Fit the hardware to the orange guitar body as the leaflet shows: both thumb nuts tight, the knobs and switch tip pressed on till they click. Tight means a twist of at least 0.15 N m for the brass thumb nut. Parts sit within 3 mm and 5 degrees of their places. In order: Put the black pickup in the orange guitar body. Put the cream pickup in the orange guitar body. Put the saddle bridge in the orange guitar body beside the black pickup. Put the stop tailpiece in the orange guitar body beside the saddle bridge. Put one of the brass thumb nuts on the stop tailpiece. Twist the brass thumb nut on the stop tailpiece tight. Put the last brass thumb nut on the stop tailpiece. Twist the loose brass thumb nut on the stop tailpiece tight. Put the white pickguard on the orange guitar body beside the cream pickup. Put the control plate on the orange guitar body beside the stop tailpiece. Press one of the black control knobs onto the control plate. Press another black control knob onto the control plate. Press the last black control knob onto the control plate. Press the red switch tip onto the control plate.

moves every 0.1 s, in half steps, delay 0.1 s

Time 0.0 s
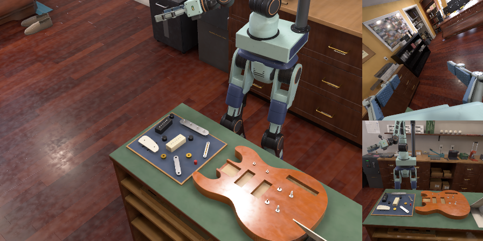C542 R465709643404527509518533593138e579629679

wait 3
Re493500507
hold
Re491500509
hold
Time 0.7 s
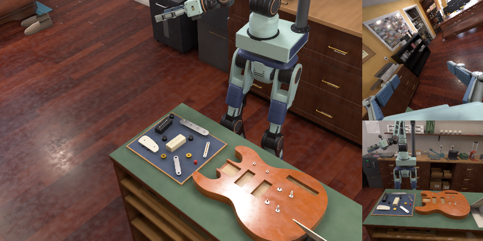C542 R465709643404527508517533593138e578629680

Re491500509
hold
hold
hold
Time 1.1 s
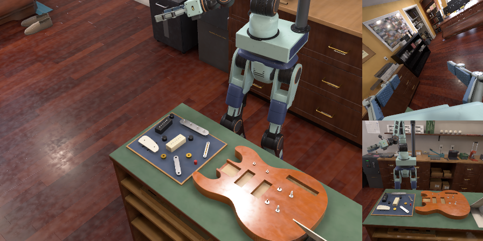C542 R465709643404527508517533593138e577629681

hold
Re495500506 B500501500
B502504499
B505508497
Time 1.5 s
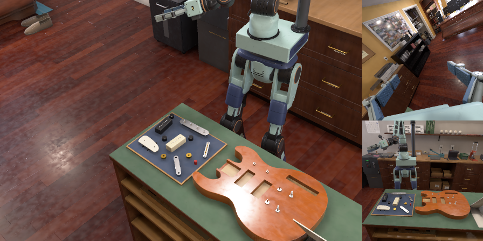C542 R465709643404527509518533593138e576629682

B507513496
B510518495
B512523494
B514526492
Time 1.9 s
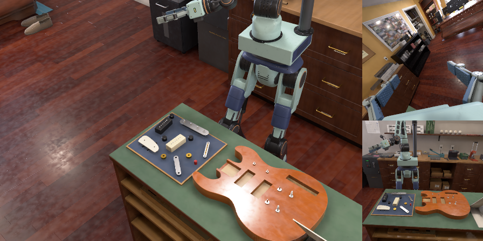C542 R467709638404527510519533592138e579629676

B516529491
B518532490
B518534490
B519535490
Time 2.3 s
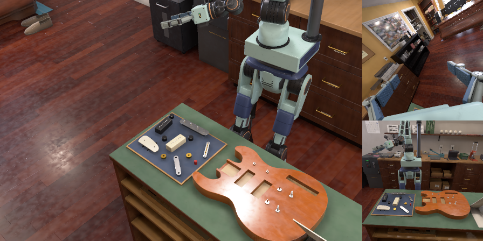C542 R472709627405527512521533592138e585629664

B520536490
B520536489
B519536489
B519535490
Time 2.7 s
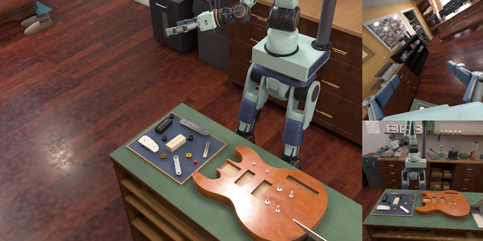C542 R478709615405527516524533591138e592629647

B518533490
B517530491
B515527492
B513524493
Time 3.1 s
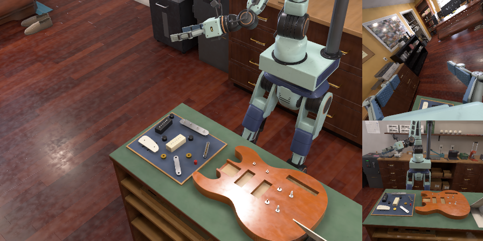C542 R484709602406527519527533590138e599629629

B510520494
B508515495
B506511497
B503506499
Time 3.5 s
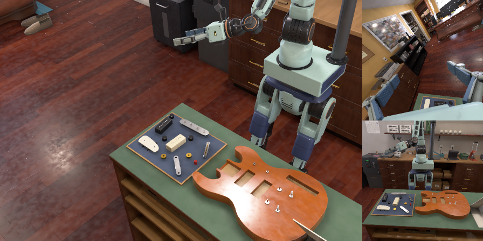C542 R486709596406527520529533590138e601629622

hold
hold
hold
hold
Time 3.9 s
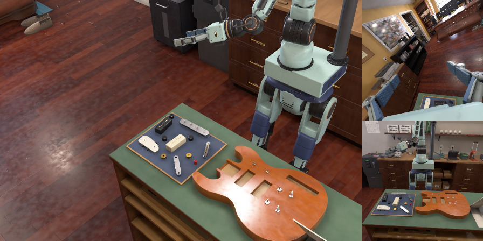C542 R486709596406527520529533590138e602629621

hold
hold
E499501
E494514
E486534
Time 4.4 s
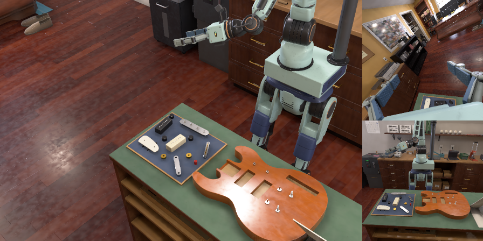C542 R486709596406527520529533590138e602629621

E480549
E482545
hold
hold
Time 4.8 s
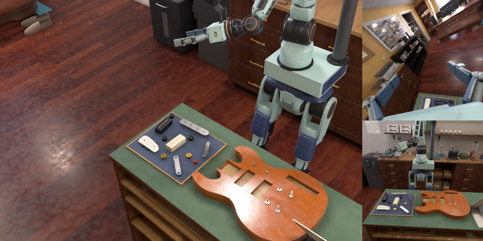C542 R486709596406527520529533590138e602629621

hold
hold
hold
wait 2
R494502495501498499460
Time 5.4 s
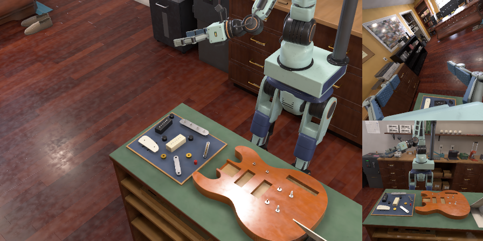C542 R486709596406527520529533590138e602629621

R485504487503494497460
R473510476504488496460
R460514467507482495460
R450520457508474494460
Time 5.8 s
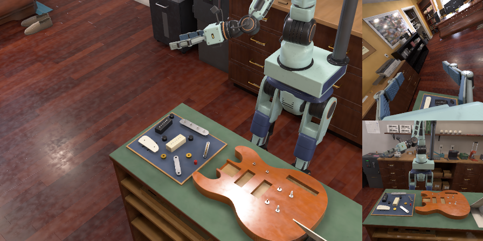C542 R482710592405529515524530592111e600629618

R442526450511470491460
R442534453512468489460
R447538457511468491500
R466528475508478494500
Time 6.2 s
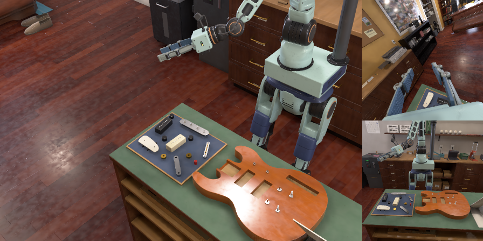C542 R469717581406534497504521598053e593630609

R484516485504488496500
R491510492503492497500
R491510492501492499500
R491512492501492499500
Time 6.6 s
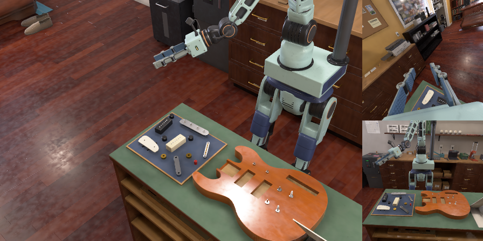C542 R465720578408537489495517598049e588631604

R491512495503494497500
R490514493503494497500e483502504
R490514493503492497500e475502518
R491510495503492497500e477502528
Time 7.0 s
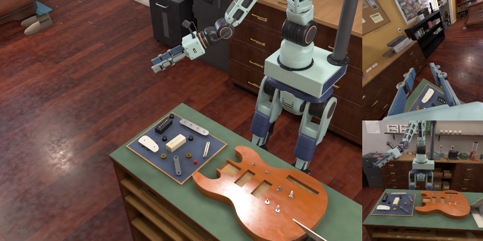C542 R463723577409539485491516598049e585632603

R493512493503492497500e476502532
R494516495503494497500e472504534
R493512496501494499500e472506540
R491510495501492499500e475506542
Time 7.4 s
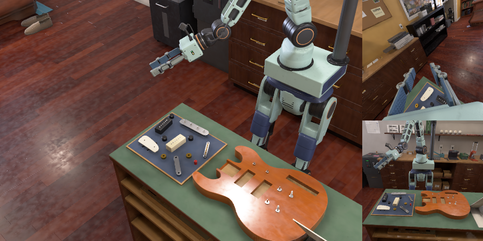C542 R461726576411542482486513598049e579632610

R494512495503492497500e474508541
R494512495501492499500e474508541
R493508496501492499500e476510538
R491510495501492499500e478510534
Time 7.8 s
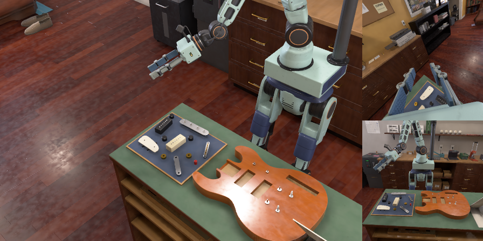C542 R460729575413543478481512597049e573634619

R493512493501492499500e477512531
R491522492506488497500e464520551
R487542494508480494500e441542592
R484558497508472491500e428562615
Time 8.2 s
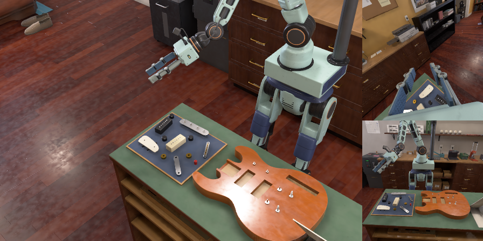C542 R458733573416546472473509596049e568637627

R486566501511468491500e433574615
R494570500511466491500e446578602
R503572506511466491500e459574584
R509572514511468491500e471566568
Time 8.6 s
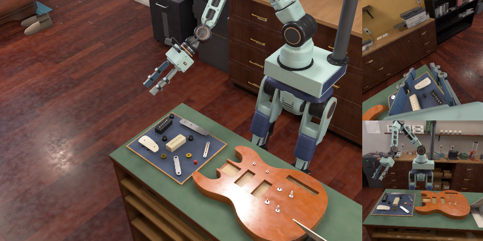C542 R456748573427555458452504588049e554652650

R515576519512468489500e477558555
R522578523512468489500
R527576527511468491500
R530568530511470491500
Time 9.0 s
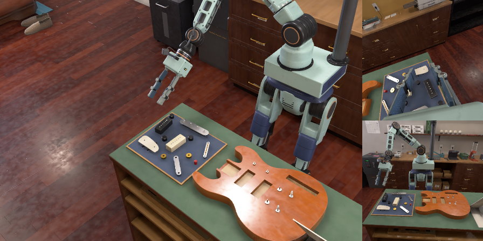C542 R460766578445565447430500572049e548666664

R528558528511476491500
R524546521508482494500
R518530513504488496500
R509516508503492497500
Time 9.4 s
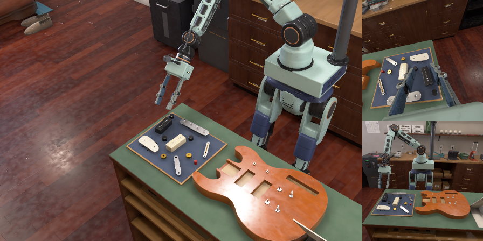C542 R465776583456570443421500561049e546670666

R503506506e497492489
Re498492490
hold
hold
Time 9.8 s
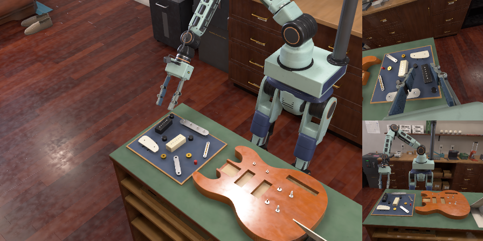C542 R466777584458571443419500559049e546669665

hold
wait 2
R495508493
R489516488
R485532484
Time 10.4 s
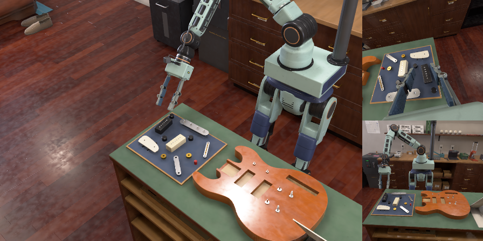C542 R465778583458571443420500559049e545670665

R485546484500498500500
R489556488500496500500
R494558495
R500550497
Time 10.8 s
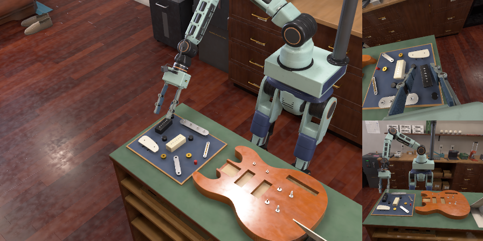C542 R462787580459571442419500558049e539678664

R500542500
R499528501
R500518500
hold
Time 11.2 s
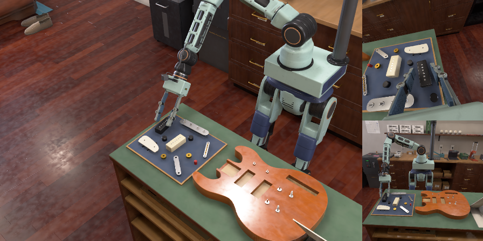C542 R462797580459571442418500558049e535687666

hold
R500500500500500500475
hold
hold
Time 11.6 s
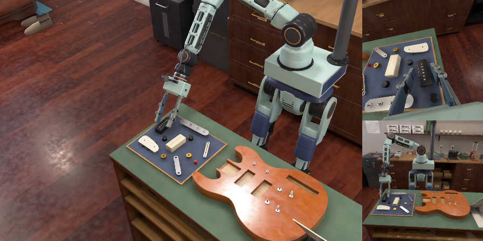C542 R462797580459571442418500558049e535688667

hold
hold
hold
R500498500
R500488500
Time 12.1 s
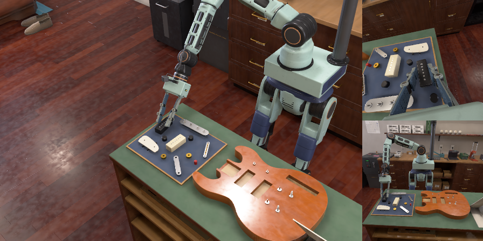C542 R462798580459571442418500558034e535688667

R500474500
R501460501e512456484
R501452501e514446478
R500458500
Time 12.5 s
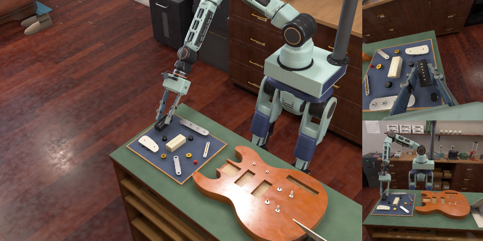C542 R462793580459571442419500558034e536683665

R499474499
R499488499
hold
hold
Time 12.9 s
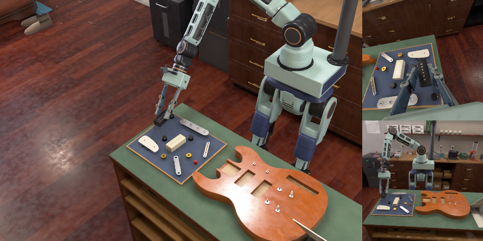C542 R462786580459571442418500558034e538676662

hold
R508498491
R520496481
R538494464
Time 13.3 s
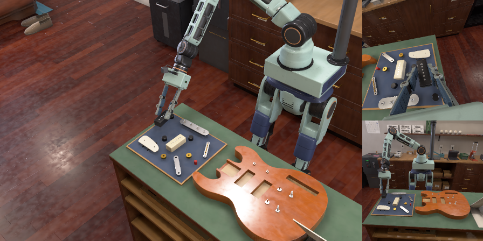C542 R463786579459571442418500558034e538676662

R551492449
R562492437
R570494429500502500500
R573494426
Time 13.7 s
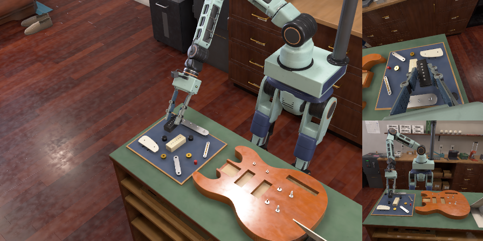C542 R475785567459571443419500558034e539679665

R573494426497502500500
R571494427499504499500
R573494426499504499500
R573496426500504500500
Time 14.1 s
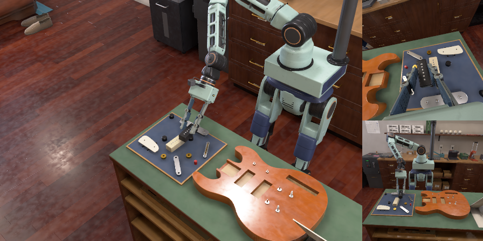C542 R491783551457571444421500561034e534688665

R573498426
R571498427500502500500
R573498426499504499500e455534416
R574498427500504500500e457534404
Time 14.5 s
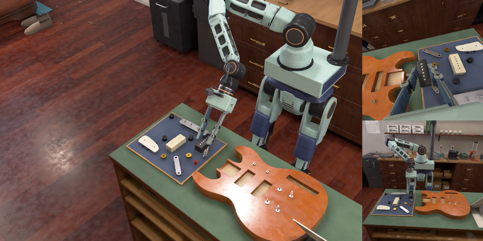C542 R507783534455571445422500563034e524694653

R571498427500504500500e462530396
R573500426500504500500e469526385
R571500427500504500500e479524381
R573500428e490524377
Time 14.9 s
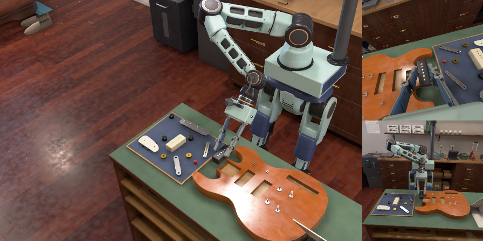C542 R523783518453571447425500566034e516701630

R573502428500504500500e497524376
R571504427e509524374
R571504427500502500500e518522379
R566504433500502500500e524522393
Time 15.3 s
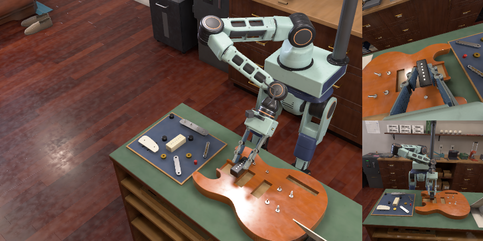C542 R539783502452571448427500568034e515706602

R562504437e529520402
R553506448e525518425
R541506461
R526506475
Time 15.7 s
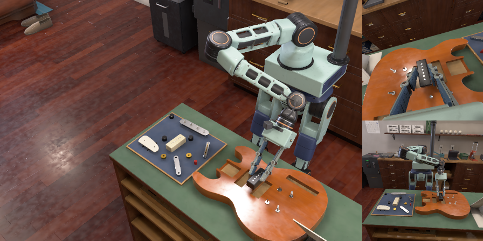C542 R552785489451571449427499569034e521710581

R516504485
R507502493
hold
R500498500
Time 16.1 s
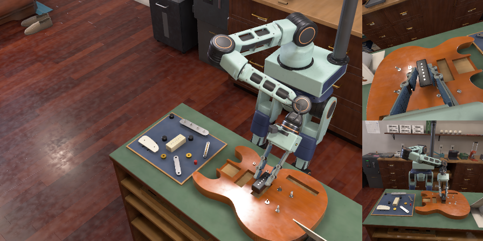C542 R554786486451571449427500569034e523711575

hold
R500498500500502500500
hold
hold
hold
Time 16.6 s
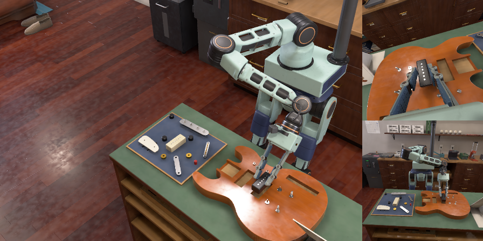C542 R554785486451571449428500569034e523711575

R500502500499500501500
R500504497496500504500
R500506497493500505500
R500508497494500503500
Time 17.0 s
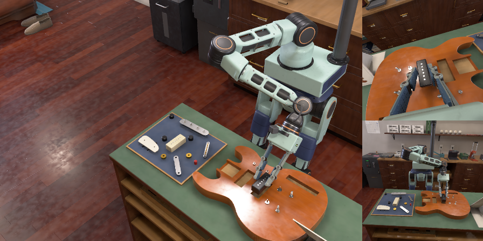C542 R554786485449568447428500569034e524712574

R499508499497500503500e504514496
R499508499497502503500
R500506500
R501506499
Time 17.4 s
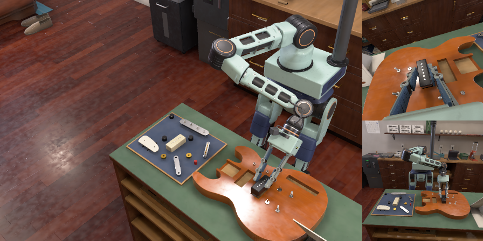C542 R554788485448566446428501570034e524714574

R500510500
R501506501501500499500
R501504501504500496500
R500504500508500494500
